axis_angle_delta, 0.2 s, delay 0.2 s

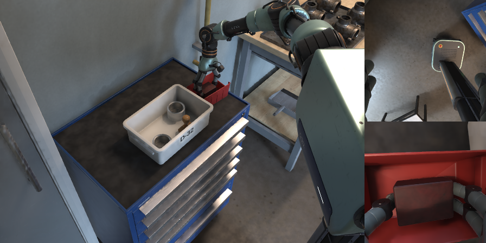R 276 -650 51, 3 28 -96, 78 60 20, 64, tips 0 -43 145, 12 39 146, -12 39 146. L 314 324 410, 0 0 -100, 0 -100 0, 126, tips 0 75 145, 12 -74 147, -12 -74 147. Camera 412 385 1009, -2 -67 -75, -100 3 1

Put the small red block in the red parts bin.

right position: 0.0 0.1 -2.1; rotation: -0.81 -0.59 -0.01 2.9; gripper: 5.0; thumb: 0.0 1.8 -0.3; index: 0.0 -1.5 -0.3; middle: 0.0 -1.5 -0.3
left position: 0.0 0.1 0.0; rotation: -0.89 -0.45 0.06 0.1
